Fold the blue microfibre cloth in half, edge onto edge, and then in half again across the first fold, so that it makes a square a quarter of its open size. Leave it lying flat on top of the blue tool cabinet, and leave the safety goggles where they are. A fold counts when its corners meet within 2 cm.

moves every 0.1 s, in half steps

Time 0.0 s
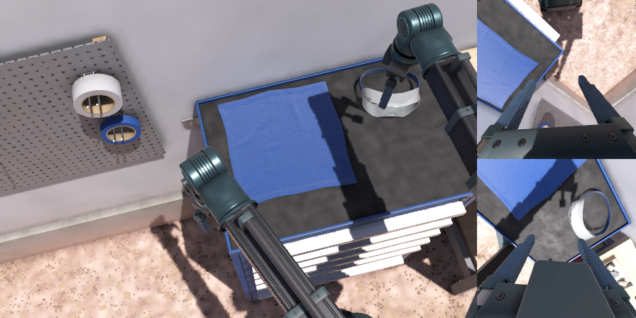C566 R575757400500600500554500584080e583694376 L473757329500600500446500416080e488694309

R501496496500500500460 L501496496500500500460
R496496492500510503460 L503496500500510503460
R493496484499526507460 L505496507499526507460
R489496476497542510462 L508496512497542513500
R485494470494556513500 L510494516493556515500
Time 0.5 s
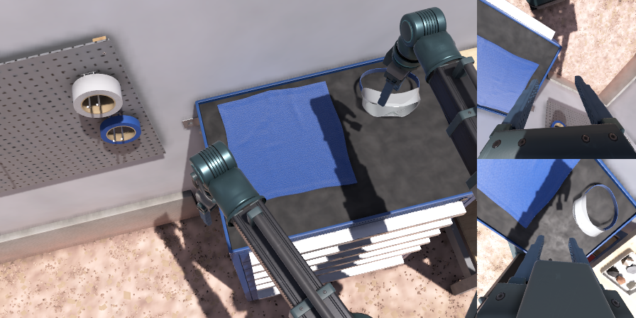C566 R573757397494600499572505569039e584694374 L475757331493600498428494431060e492694311

R482494468492562517500 L511494519490562515469
R481492467489562517500 L511492519490562515500
R482490465487564516500 L512492520489564514500
R482490465486564514500 L512490517486562514500
R481488467483562515500 L511488519483562515500
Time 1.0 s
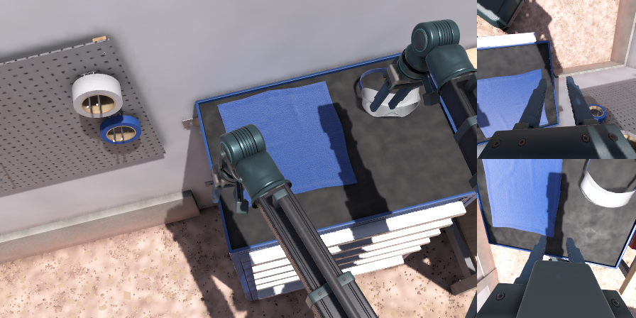C566 R568755388478597496596522515036e588694367 L477755338478597495404477485036e502694318

R482488468482560513500 L511488519482562513500
R484486466479562514500 L512486520482562513500
R482484465477560512500 L511486519479560514500
R481484467476560514500 L512484517476558514500
R481482467474560513500 L511484519474558513500
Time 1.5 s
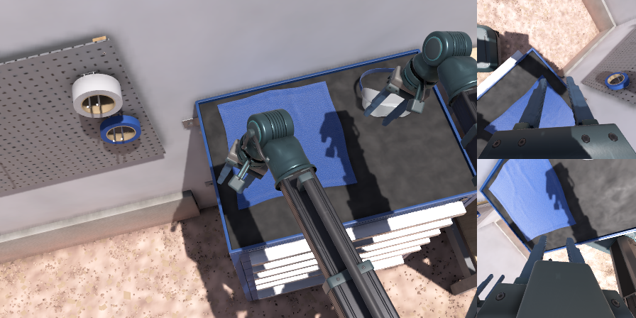C566 R563752380463592493584530455036e592694361 L480752344463592492416470544036e513694325

R481482467473558511500 L511482519473558511500
R481480467470558512500 L511480519470558512500
R482478465467556512500 L511480519467558512500
R482478465466556511500 L511478519466556511500
R482478468467552509500 L510478516467550509500
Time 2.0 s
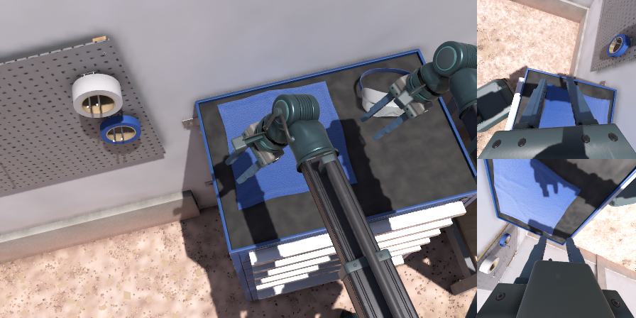C566 R558748372449585489545516412036e595694354 L483748350449585489455484588036e522694332

R484480472470544509500 L510480516470544509500
R488482477475534508500 L508482512477536507500
R491486482481526505500 L505486507481528505500
R494490488487516503500 L503490503487516503500
hold
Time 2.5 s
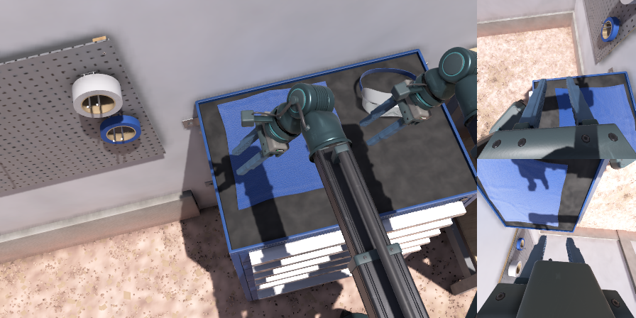C566 R555745368442581488520500402036e597694350 L485745353442580488480500598036e528694336

R499496494500502500500
L498496496500500500500
hold
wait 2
L501498496
R501496496 L501496493
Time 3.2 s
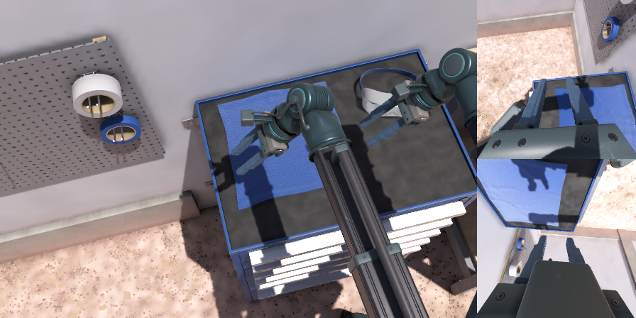C566 R555745367442581488520500402036e597694350 L484745353442580488480500598036e528694336

L501496493
R499496494
hold
R501496496
hold
R501500496 L501500496
R500508497500500500500e502512501 L501508496e501512498
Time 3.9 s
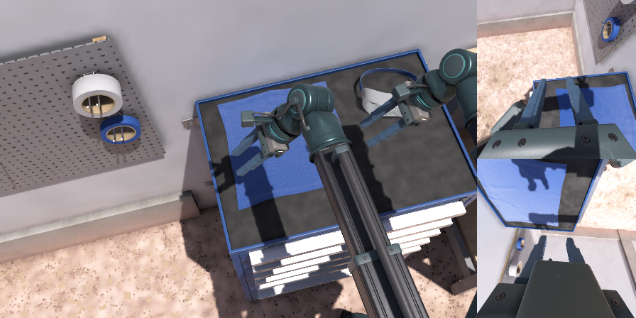C566 R555745367442581488520500402036e597694349 L485745353442580488480500598036e528694336

R500518497e502522501 L500518497e501522498
R500528497e502532501 L500530497e500532500
R500538497e500538500 L500538497e498538499
R501546496e498544499 L500546497e497544497
R501552496e494544498 L501552496e494544498
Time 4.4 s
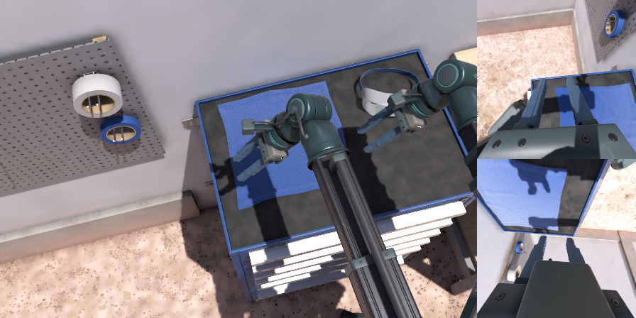C566 R555754367442581488520500402036e596703349 L484754353442581488480500598036e528703336

R500550497e496542499 L501550496e497542497
R500550497e497544500 L500550497e498544499
R501548496e500544500 L501548498e500544500
R501548496e498544499 L501550496e500544497
R500548497e500544500 L501548496e500544497
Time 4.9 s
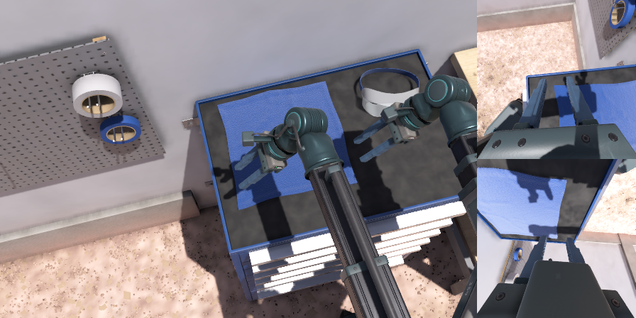C566 R555767367443581488520500402036e596716349 L485767353443581488480500598036e528716336

R500548497e500544500 L500548497e498544499
R500548497e500544500 L500548497e500544500
R501546496e500544500 L501546496e501544498
R501550496e498544499 L501550496e500544497
R501548498e500544500 L501548498e498544499
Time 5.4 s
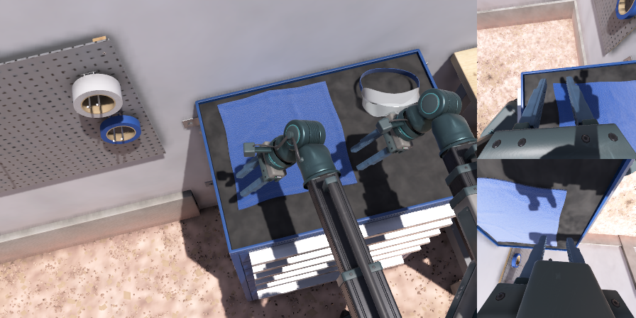C566 R555780367443582488520500402036e596728349 L485780352443582488480500598036e528728336

R500546497e502542501 L500546497e500542500
R500548497e500544500 L500548497e501544498
R501546496e500544500 L500546497e501544498
R500546497e500544500 L500548497e500544500
R500548497e500544500 L503548497e500544497
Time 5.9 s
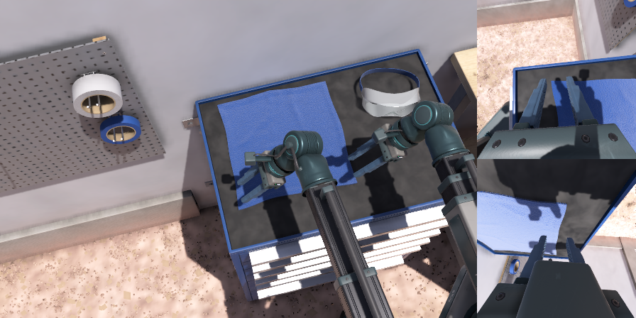C566 R555792367443581488520500402036e596741349 L484792353443581488480500598036e528741336

R501546498e500544500 L501546496e501544498
R503542497e503544500 L500542497e501544498
R501536496e506544499 L500538497e506544499
R500526497e503534500 L501526498e506534499
R500514497e502518501 L500514497e503518500
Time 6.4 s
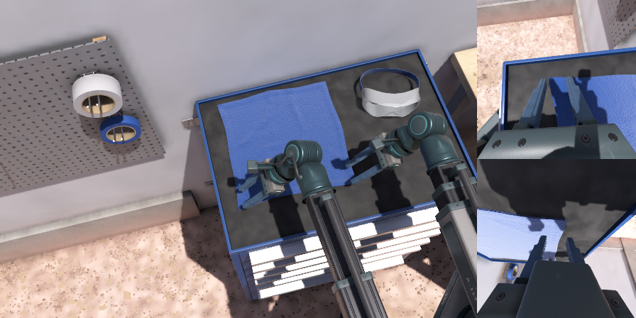C566 R555803367442580488520500402036e597752349 L484803353442580488480500598036e528752336

L500502497
hold
hold
hold
R501506498502500494500 L501506493502500494500
R503514497503500487500 L503516490503500487500
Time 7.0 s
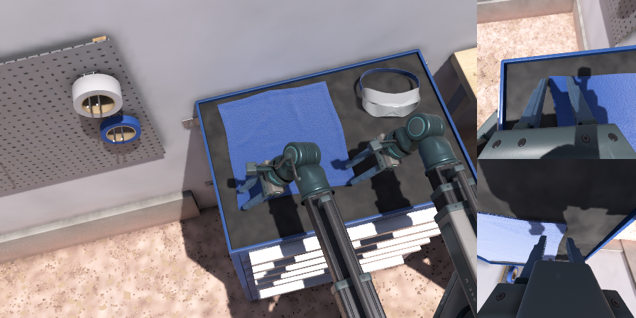C566 R555805367444582489520500402036e596753349 L485805352444582488480500598036e528753335

R499522494503500480500 L502522491503500480500
R499524494504500475500 L502524494506500477500
R500520497506500477500 L499520494506500477500
R501514498505500481500 L500516497505500481500
R503510497503500487500 L501510498504500485500
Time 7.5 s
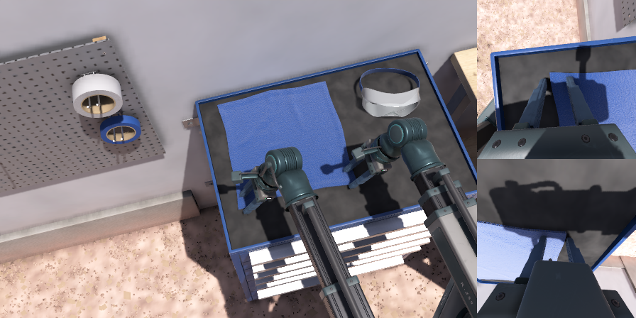C566 R555811367461592492520500402036e588753348 L485811351461592492480500598036e519753333

R503506497503500490500 L500506497503500490500
hold
R501504498498500496497
R501502498497500497509 L501502498497500497500
hold
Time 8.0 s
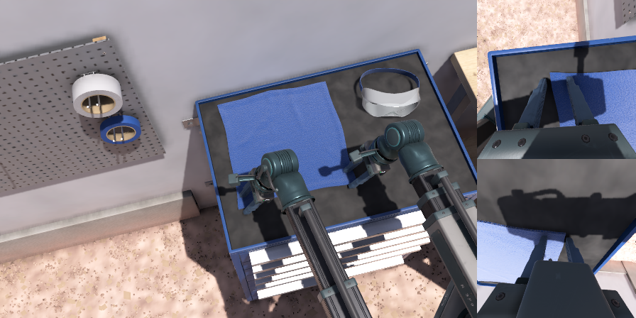C566 R555811367463593495520503402034e586753347 L485811351463593494480498598036e517753332

hold
hold
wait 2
R501502498496500499490 L500502497496500499464
R500500497494500501490 L501500498
R500500497496500499490
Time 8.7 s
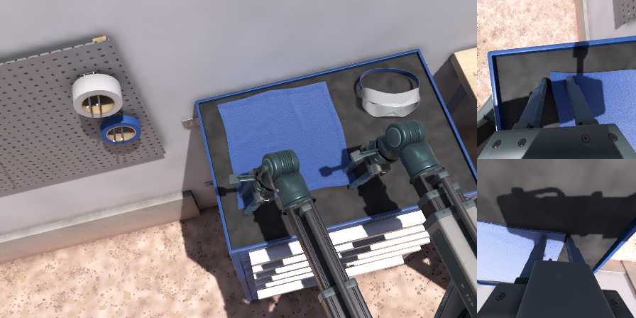C566 R555811366462592494520502402036e587753347 L485811351463593495480497598036e517753331

hold
L499500494494500498500
R500500497494500498490
R500500497494500498490
R500500497497500497491
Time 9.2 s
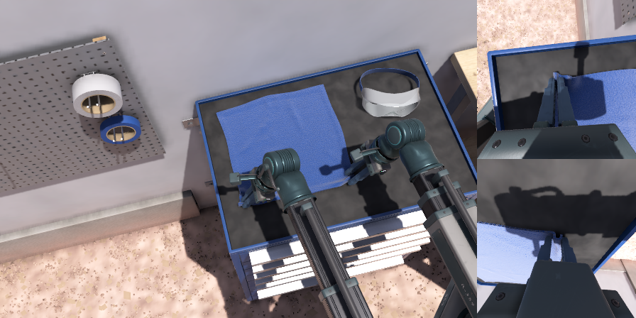C566 R555811367462592494520501402017e587753347 L485811352462592494480498598003e517753332

R501500496497500497491
R501500496497500500495 L498500496496500499500
R500494497497500507500 L500494497495500506500
R497484500495500516500 L498484499495500516500
R497472507493500525500 L498470506493500528500
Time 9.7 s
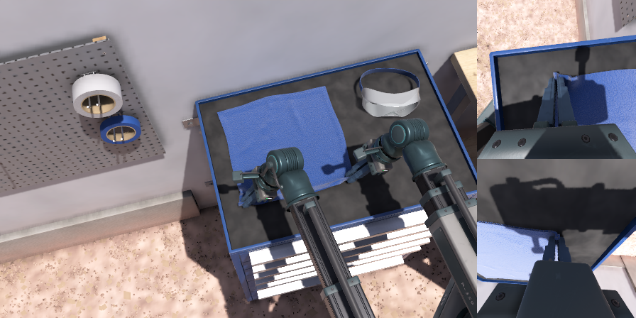C566 R555810367457590492520501402005e589753348 L485810352457590492480499598003e520753333

R496460515492500532500 L499458514494500533500
R493452528492500535490 L499452527492498535500
R490448538494500536500 L494448539492498535500
R490444548494500536500 L491444549492500535500
R489440552494500536500 L490440554492500535500
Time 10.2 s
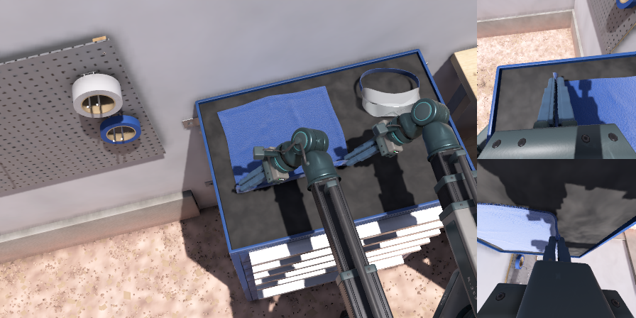C566 R553798376431571486520500402004e600753360 L483798361431571486480500598003e533753345

R486436556494500536500 L489436555494500536500
R488436557494500533500 L489434558494500536500
R487438567495500532500 L487436567494500533500
R485446576494500526500 L485446576496502527500
R484470574497500513500 L485470570506506515500
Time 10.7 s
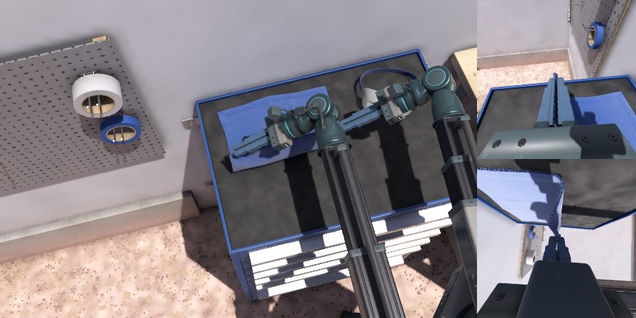C566 R549783394414547482520500402004e605753380 L480783379413547483480499598003e539753365

R485494563502500501500 L485494557517510504500
R491508544502500494500 L489510540525514494500
R495516532503500490500 L492516529529518490500
R493520531503502487500 L493520528528518487500
R494524533503502484500 L491524531528516484500
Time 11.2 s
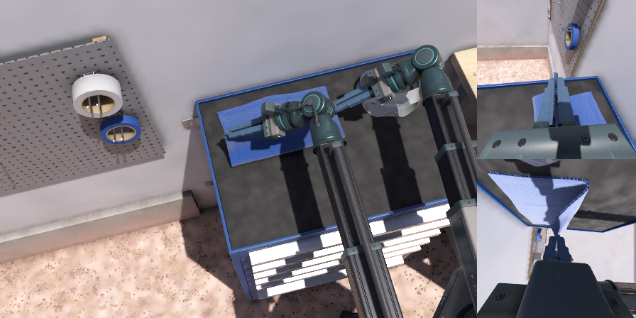C566 R546786408416552483520500402004e601753393 L477786392415552504492479597003e536753364

R494528533504500483500 L490528535528516479500
R494530533505500481500 L492530535524516476500
R494528533505500481500 L491528534523514475500
R494526536504500483500 L491526534521514474500
R494522533503500484500 L492522532517512475500
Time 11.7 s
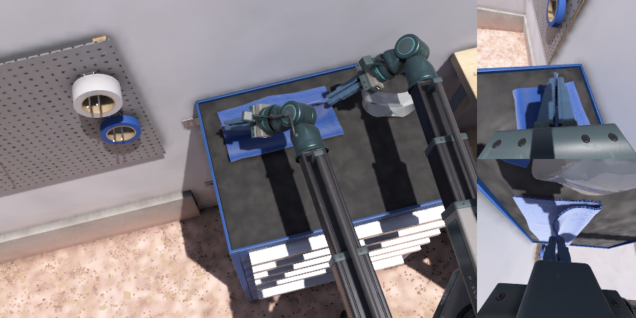C566 R543794418426565485520500402004e594753402 L474795402430566528497459591003e525753360

R493518531503500487500 L493516528515510478500
R494512526503500490500 L495510522512508482500
R498506519503500493500 L496506515511506486500
R500502510 L499500507506504492500
hold
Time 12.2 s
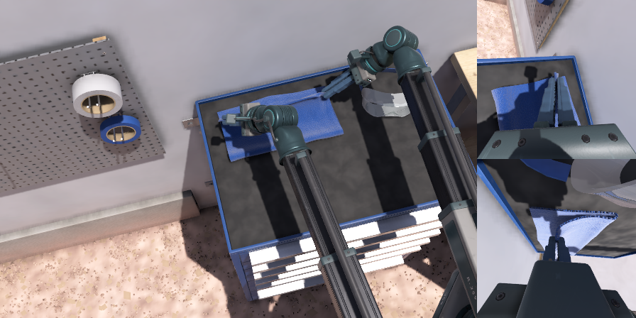C566 R542798425432572486520500402004e590753408 L473798408442572539496450587003e517753359

L500496497
hold
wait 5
R499498507500500497500 L497500510504502495500
R497504516501500493500 L495504522504504488500
R496516517503500487500 L493514525498504486500
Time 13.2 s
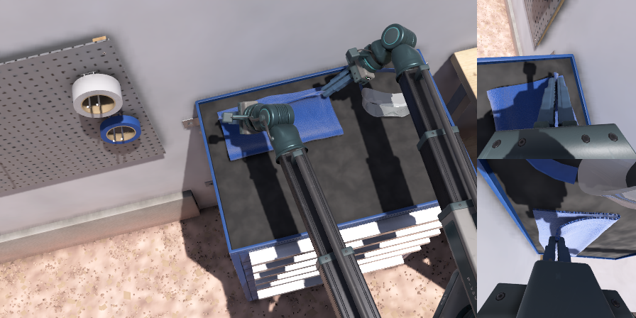C566 R542799427433573486520500402004e588753410 L472800411446574541496449586003e514753361

R498524512503500480500 L495518519493502484500
R498524506505500478500 L498518512491500485500
R499520502505500481500 L499514504493500489500
R501514498504500485500 L500508500495500493500
R501506498502500491500 L501504498497500495500
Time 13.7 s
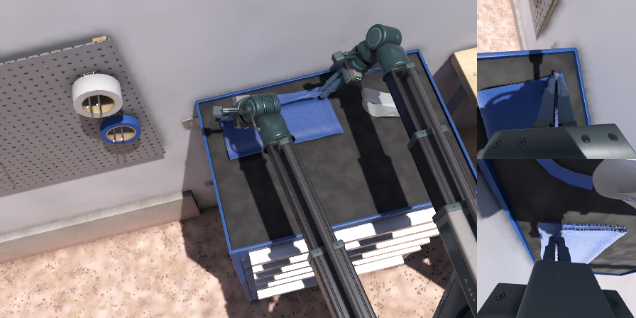C566 R541806429447584489520500402004e581753411 L471805414455582536491456589003e508753368

R501500498501500496500
hold
hold
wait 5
R501496496500500500538 L501496498500500500533
hold
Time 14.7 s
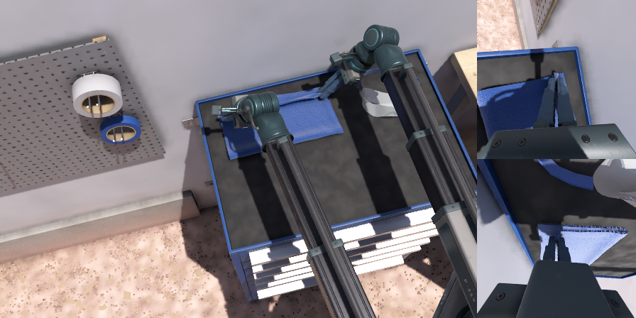C566 R541807429448585489520500402004e580753411 L471805414456583535491457590003e508753368

hold
R501494498
hold
hold
hold
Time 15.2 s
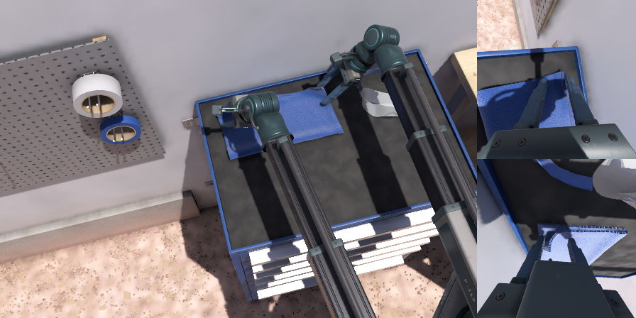C566 R541807429448585489520500402042e580753411 L471805414456583535491457590036e508753369

R500496497
R499496504 L499494502
R495496519 L498494509
R493496531 L497496516
R494494533 L496496517
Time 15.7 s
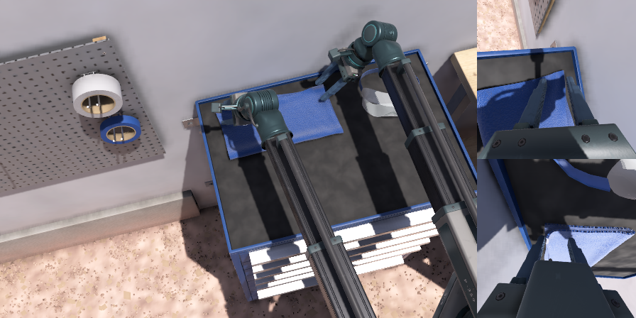C566 R540807433448585489520500402042e579753415 L471805417456583535491457590036e507753371

R496482527498500512500 L496482517507500508500
R497456516495500529500 L497456513518498522500
R502448504507496536500 L495440491526498528500
R505458491530488529500 L484438456530496524500
R503472480552482519500 L472446429529494515500
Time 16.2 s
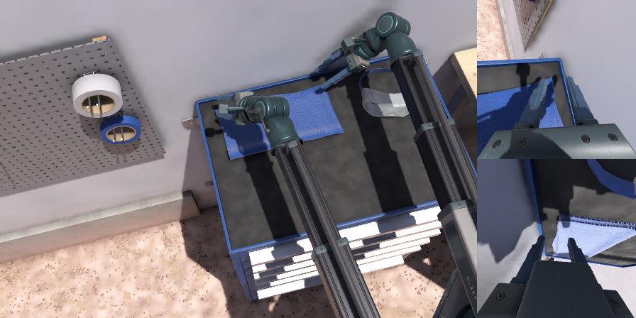C566 R540799437432573492524512404042e588753417 L468796416442567546497442581036e513753363

R503482477562480509500 L468462418522496508500
R508488478564482500500 L468474418517496501500
R509492479565482493500 L467480420517494498500
R508494478564482485500 L470482419517494495500
R506494479562484481500 L468484418515496494500
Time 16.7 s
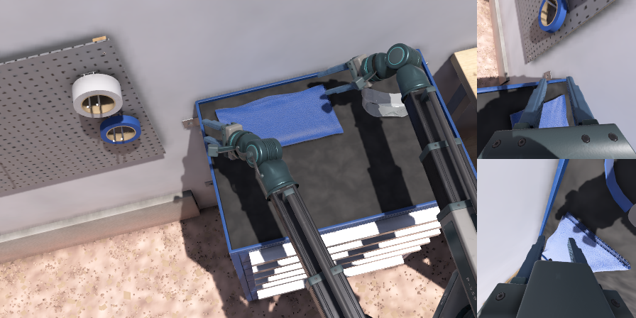C566 R542797432432570522541562433042e590753393 L460789394439557555494428569036e508753337

R508494478558484475500 L468486418514496496500
R508494478556482468500 L468486418514496496500
R508496478553482463500 L469484421515496494500
R508500478549482458500 L468484418515496494500
R508502478545482454500 L468486418515496494500
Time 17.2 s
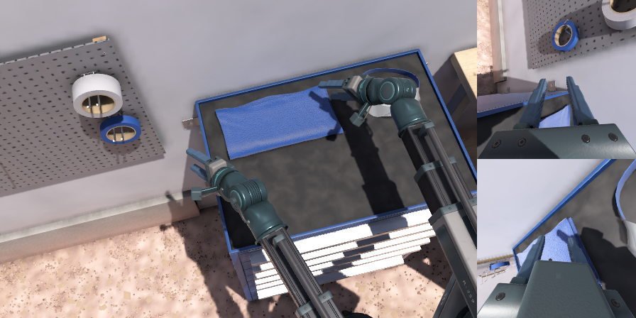C566 R544797426447570548570568478042e584753372 L451786373440553560488420559036e502753313

R508504478539482449500 L467486417515496494500
R508506478534482445500 L467488417513496493500
R508508478528480443500 L470488417515496491500
R506508479520480444500 L471490421512496492500
R506510479513482449500 L474492427511496493500
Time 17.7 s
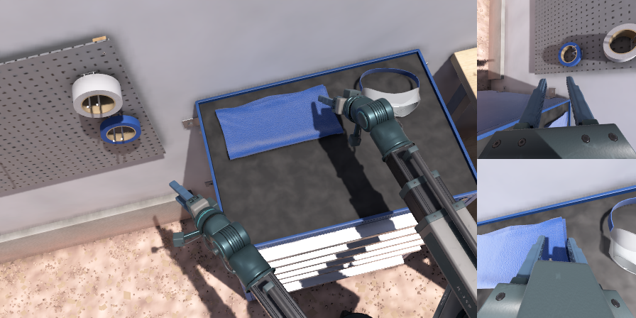C566 R545799421473574562596527509042e573753360 L443784351441549564480414547036e495753290

R505508484507484457500 L478494441508498493500
R506506487504488467500 L482496455507498495500
R505504491502492478500 L488496470505498497500
hold
R503498497500500497500 L501496496500500500500
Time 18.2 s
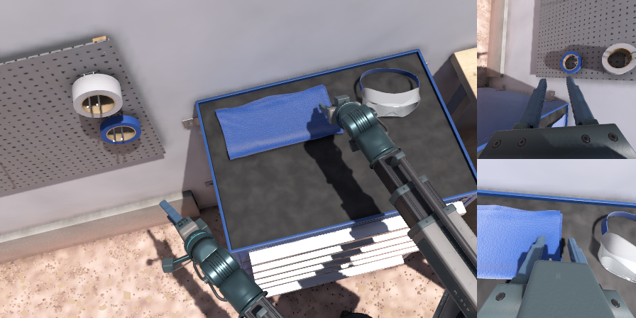C566 R546801419487577563598500520042e566753357 L439783341442548566476413542036e492753280

hold
R501496498
R500500500496500499500
R497510500488498498500
R497520500483496499500
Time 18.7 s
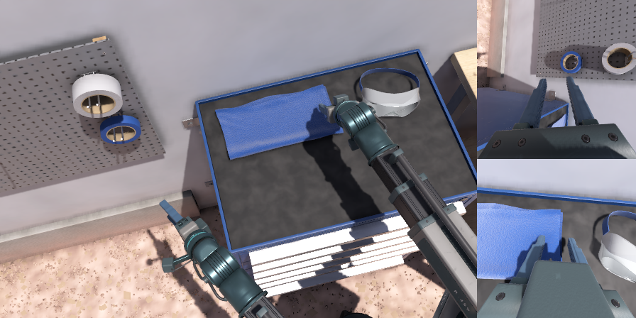C566 R546803419488579560598500520042e565753359 L439783341442548566476413543036e492753280

R498526499477496497500 L500498497
R500526497477498494500
R500522497478500495500
R500516497483500496500
R501510498488500498500
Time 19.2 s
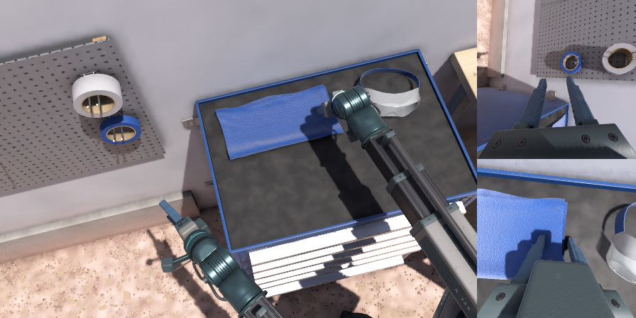C566 R545809419490590543598500522042e563753370 L438783341443548566476413543036e491753280

R503504497493500499500
hold
L501498498
hold
hold
R501498498500500497460
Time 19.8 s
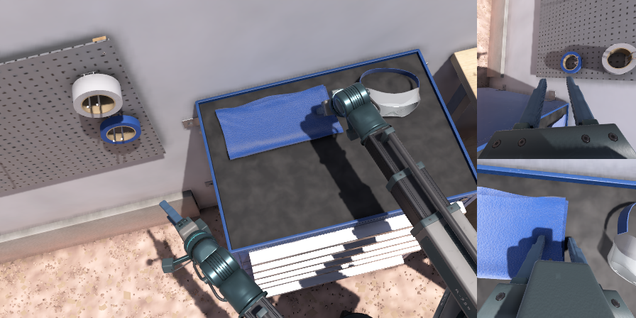C566 R545810419490591540598501522042e563753371 L439783340442548566476413542036e492753280

R501498498500500497460
R501498498500500497460
hold
R504498498500500497490
R506498499500500497491
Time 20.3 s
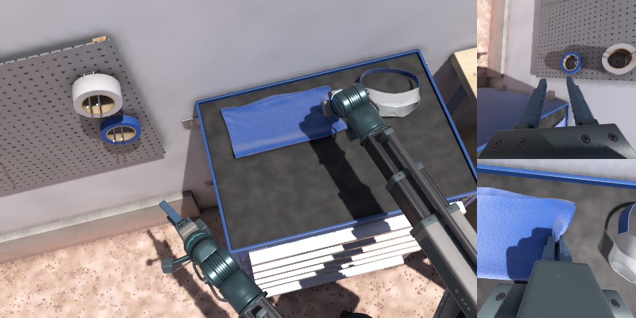C566 R545810419490591540598501522006e563753371 L438783340442548566476413542036e491753280

R504498501498500499495
R501498498498500499494
R498498499498500499490
R503498500500500497495
hold
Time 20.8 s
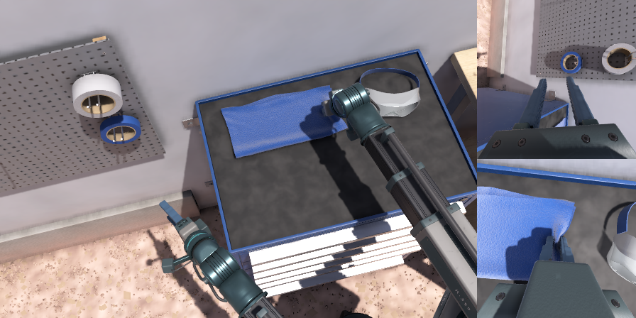C566 R545810419490591540597500522012e563753371 L439783340442548566476413542036e491753280

R500498500498500499494
hold
hold
R503498500499500494500
R503498500503502484500
R503494500504502475500
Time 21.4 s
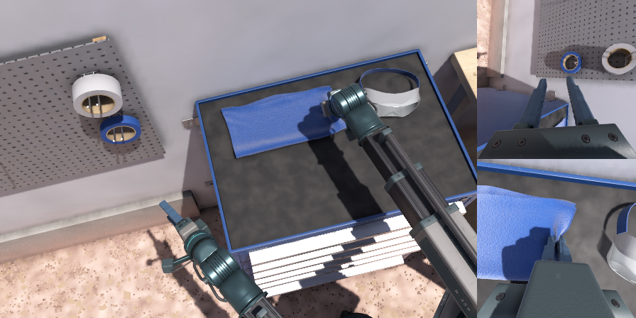C566 R545810419494591541597496522006e560753371 L439783340442548566476413542036e491753280

R503492500506500467500
R502486501506500464500
R497480500507500462500
R493472497509500461500
R487466494509500461500
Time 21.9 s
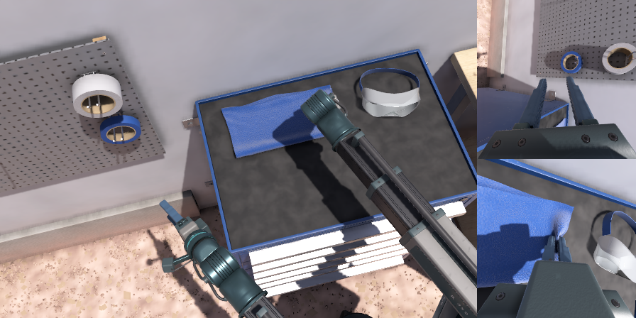C566 R544807419523585547591464521006e544753369 L439784341442548566476413542036e492753280

R478460492509500463490
R469456491509502463500
R462452490509502463500
R455448489509500463500
R452444487507500462500
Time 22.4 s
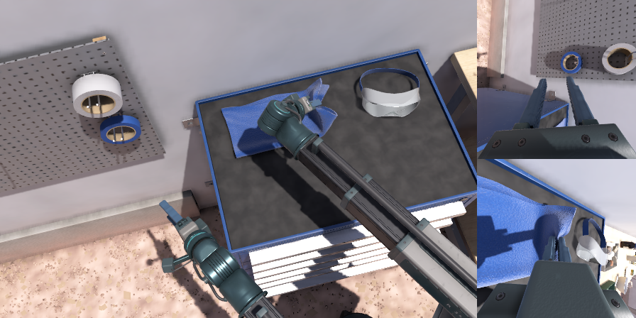C566 R535796417550568553573434516005e521753365 L439784340442548566476413542036e492753280

R449440487507500462500
R444438486509500463500
R434436483508500465500
R423452481504500475500
R413484481502502494500
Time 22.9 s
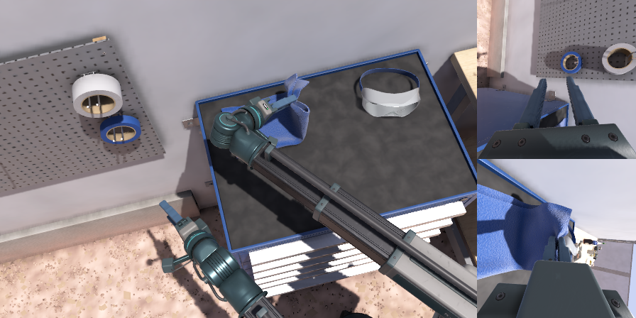C566 R517783413568546557549414511005e495753361 L438784340442548566476413542036e492753280

R414514482498500512500
R427538485494500526500
R440548488494500533500
R446548487494500533500
R448538489493500528500
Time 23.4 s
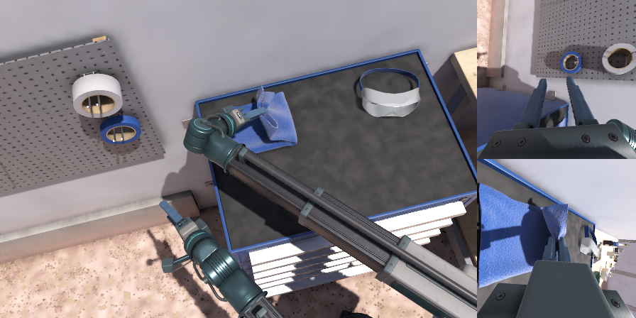C566 R498792409557562555566426514005e483753360 L439784340442548566476413542036e492753280

R452528490495500522500
R466516491496498515500
R487506494
hold
R501496498500500503500
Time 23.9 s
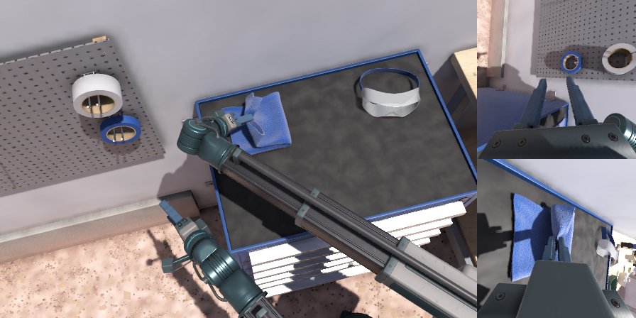C566 R490797407550569553573434517005e480753360 L439784340442548566476413542036e492753280

R501496498
hold
hold
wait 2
R488502496498500506500
R478510492498500512500
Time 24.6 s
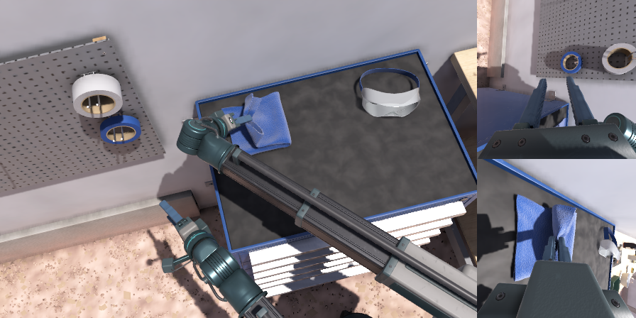C566 R488798407548570553575436517005e480753360 L439784340442548566476413542036e492753280

R479516494496500517500
R487520494495500522500
R494518498494500521500
R497514497495500519500
R500510497496500515500
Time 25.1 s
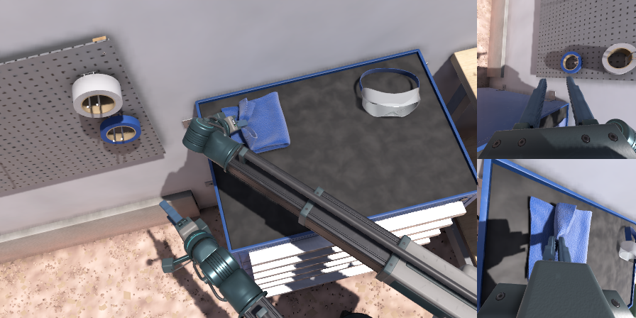C566 R485803406536579550585450519005e483753360 L439784340442548566476413542036e492753280

R500504497497500510500
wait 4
R501496498500500500537
hold
hold
hold
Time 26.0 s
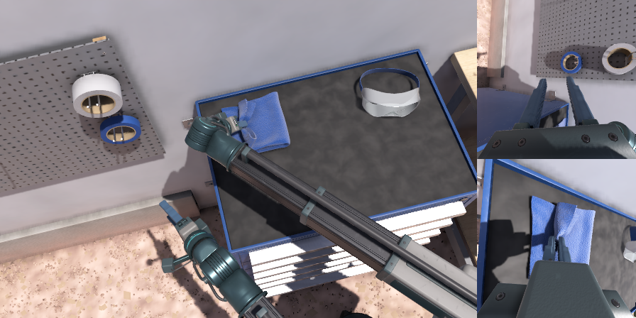C566 R485804406534580549586452519005e485753361 L439784340442548566476413542036e492753280

hold
hold
hold
hold
R500492497501500498500
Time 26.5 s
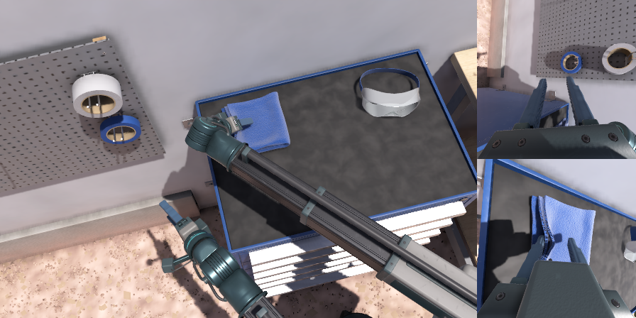C566 R485804406534580549586452519042e485753361 L439784340442548566476413542036e492753280

R497486497502500491500
R494478498504500483500
R493470497506500477500
R491464495506500474500
R491458495505500471500
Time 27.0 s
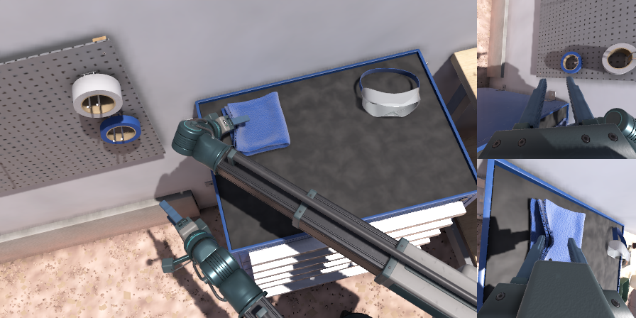C566 R483798406546572552577438517042e476753359 L438784340442548566476413542036e492753280

R491454495505500468500
R493450497507500469500
R504448498513498474500
R524446496519494479500
R541450494522490489500
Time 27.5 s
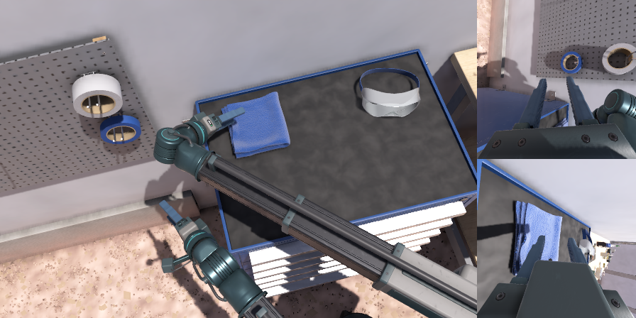C566 R484786405561552560558419511042e468753355 L438784340442548566476413542036e492753280

R548460495522486498500
R544468497520486503500
R535476498516488505500
R524484499510492503500
hold
